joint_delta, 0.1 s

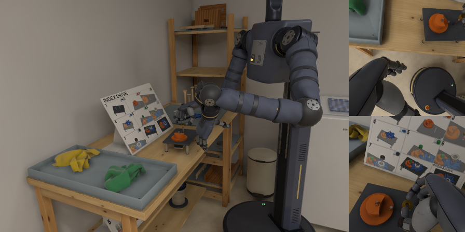R joints 17 8 -49 109 -22 -92 94, 494 -21 949, 29 29 -91, 76 -65 3, 8, tips 17 30 107, 18 61 108, 7 44 67, -10 42 60, -22 40 54. L joints 25 45 -20 96 78 -101 25, 425 264 999, -68 -35 -64, -73 27 63, 96, tips 15 12 123, 21 -106 124, 4 -106 125, -13 -107 122, -28 -104 102. Torso joints 826. Base. Camera 749 1161 1375, -17 -94 -30, -98 19 -5

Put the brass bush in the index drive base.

R492502498484495521510497t500501499i501497498m500500500l501500500 B500500500
